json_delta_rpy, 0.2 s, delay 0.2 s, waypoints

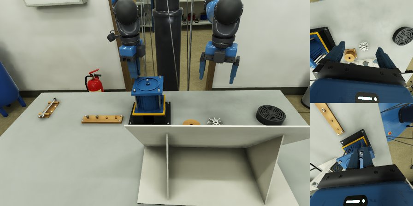R 421 -131 172, 0 0 -100, -95 30 0, 15. L 460 171 169, 0 0 -100, 34 94 0, 94. Camera 1042 -4 525, -78 -7 -63, -5 100 -6

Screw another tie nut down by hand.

{"right": {"position": {"x": 2.1, "y": -1.0, "z": 0.2}, "rotation": {"roll": 0.0, "pitch": 0.0, "yaw": 23.3}}, "left": {"position": {"x": -0.8, "y": 0.1, "z": -0.2}, "rotation": {"roll": -0.1, "pitch": -0.1, "yaw": 0.2}}}
